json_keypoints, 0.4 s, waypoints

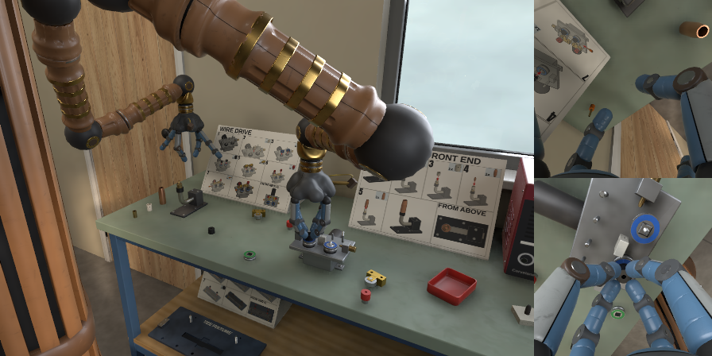R 554 -145 107, 0 0 -100, -100 -4 0, 16, tips 0 -17 179, 18 0 180, 0 19 179, -18 0 179. L 538 548 166, 0 0 -100, -90 -44 0, 51, tips 0 35 179, 145 0 158, 0 -35 179, -145 0 158. Base. Camera -91 -793 606, 57 74 -35, 79 -61 -1
{"right": {"points": [554.4, -144.6, 227.2, 572.4, -144.5, 107.2, 536.3, -145.8, 107.2], "thumb": [0.0, -17.2, 179.0], "index": [18.2, 0.3, 180.0], "middle": [-0.2, 18.6, 179.3], "ring": [-18.0, -0.1, 179.3]}, "left": {"points": [538.3, 547.8, 285.6, 506.7, 532.2, 165.6, 570.1, 563.0, 165.6], "thumb": [0.0, 35.1, 178.8], "index": [145.4, 0.0, 158.2], "middle": [-0.3, -35.0, 179.1], "ring": [-145.1, 0.0, 158.5]}, "base": [0.0, 0.0, 0.000]}

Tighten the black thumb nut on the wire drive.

{"right": {"points": [553.6, -144.5, 226.6, 564.2, -147.1, 106.6, 543.0, -142.5, 106.6], "thumb": [0.0, -11.6, 176.4], "index": [6.9, 0.2, 174.9], "middle": [0.0, 9.0, 174.8], "ring": [-10.2, -0.1, 175.8]}, "left": {"points": [538.3, 547.9, 285.8, 506.5, 532.0, 165.9, 570.2, 562.8, 165.8], "thumb": [0.0, 35.5, 178.9], "index": [146.4, 0.0, 157.9], "middle": [-0.5, -35.5, 178.6], "ring": [-145.1, 0.0, 158.1]}, "base": [-0.3, 0.1, 0.000]}
